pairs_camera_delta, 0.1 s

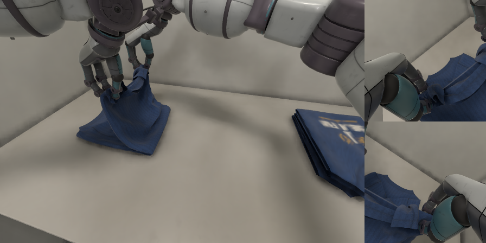R -154 -211 590, 0 77 64, -97 -16 20, 0, tips 22 50 152, 30 73 154, 6 69 153. L -208 -83 436, 0 76 65, 92 25 -30, 4, tips 23 -49 151, 30 -73 154, 6 -74 154. Base. Head 0 40. Camera 1241, 0 -77 -64

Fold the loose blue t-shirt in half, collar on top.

R: position x=-19 y=+9 z=+13 rotation rx=+0.3 ry=-0.1 rz=+0.1 grip=+1 thumb thumb_x=+2 thumb_y=+19 thumb_z=-7 index index_x=+0 index_y=-16 index_z=-6 middle middle_x=+0 middle_y=-4 middle_z=-2 | L: position x=-19 y=+10 z=+14 rotation rx=+0.1 ry=+0.0 rz=+0.1 grip=-4 thumb thumb_x=+1 thumb_y=-18 thumb_z=-7 index index_x=-1 index_y=+14 index_z=-5 middle middle_x=+0 middle_y=+6 middle_z=-3
